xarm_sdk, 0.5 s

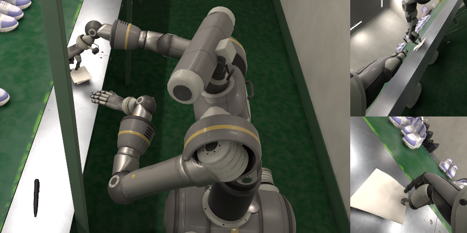R 706 -457 819, 0 1 -100, 95 31 1, 6, tips 13 26 105, 18 53 106, 5 36 58, -8 34 51, -18 33 47. L 513 -215 837, 35 -14 -93, -78 50 -37, 25, tips 47 -87 62, 23 -120 81, 3 -129 86, -15 -122 82, -33 -103 71. Camera 360 800 1910, -6 -69 -73, -99 -2 11
right.set_servo_cartesian([705.7, -457.4, 818.9, 179.7, -0.5, 107.8])
right.set_gripper_position(62)
right.move_thumb(12.8, 26.3, 104.6)
right.move_index(17.7, 53.1, 105.9)
right.move_middle(5.3, 36.5, 57.6)
right.move_ring(-8.0, 34.2, 51.2)
right.move_little(-18.0, 32.9, 46.8)
left.set_servo_cartesian([513.0, -214.9, 837.5, -158.1, 3.5, -121.2])
left.set_gripper_position(260)
left.move_thumb(46.9, -87.3, 62.4)
left.move_index(22.5, -120.3, 81.0)
left.move_middle(3.2, -128.8, 85.8)
left.move_ring(-15.2, -121.7, 81.7)
left.move_little(-33.4, -103.2, 71.5)

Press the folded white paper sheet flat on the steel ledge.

right.set_servo_cartesian([706.8, -461.0, 820.5, 179.8, -0.4, 107.8])
right.set_gripper_position(47)
right.move_thumb(12.7, 27.5, 104.0)
right.move_index(17.6, 52.0, 105.7)
right.move_ring(-8.1, 34.3, 51.0)
right.move_little(-17.6, 32.9, 47.7)
left.set_servo_cartesian([513.0, -215.1, 836.9, -158.2, 3.5, -121.2])
left.set_gripper_position(264)
left.move_thumb(46.6, -86.8, 62.4)
left.move_index(22.6, -120.3, 80.9)
left.move_middle(3.2, -128.1, 86.3)
left.move_ring(-15.0, -121.2, 82.3)
left.move_little(-33.1, -102.4, 72.2)
